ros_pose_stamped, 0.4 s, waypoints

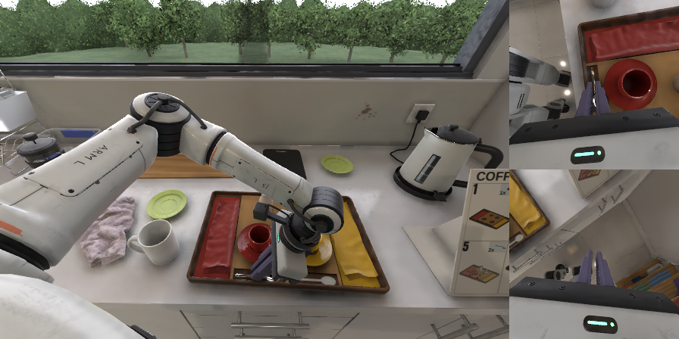R 326 -302 148, 14 -5 -99, -31 -95 0, 10. L 345 126 34, -16 38 -91, 92 39 0, 7. Base. Head 26 39. Camera 147 37 526, 70 34 -63, 44 -90 0
right_pose: {position: {x: 0.3256, y: -0.3020, z: 0.1485}, orientation: {x: 0.985, y: -0.155, z: 0.073, w: 0.012}}
right_gripper: {position: 0.0100}
left_pose: {position: {x: 0.3455, y: 0.1265, z: 0.0339}, orientation: {x: -0.540, y: -0.815, z: -0.115, w: 0.176}}
left_gripper: {position: 0.0070}
base: {forward: 0.0000, left: 0.0000, turn_left: 0.000}
head: {pan: 0.451, tilt: 0.680}

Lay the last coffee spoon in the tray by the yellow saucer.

right_pose: {position: {x: 0.3256, y: -0.3021, z: 0.1484}, orientation: {x: 0.985, y: -0.155, z: 0.073, w: 0.012}}
left_pose: {position: {x: 0.3472, y: 0.1251, z: 0.0664}, orientation: {x: -0.540, y: -0.815, z: -0.115, w: 0.176}}
left_gripper: {position: 0.0085}
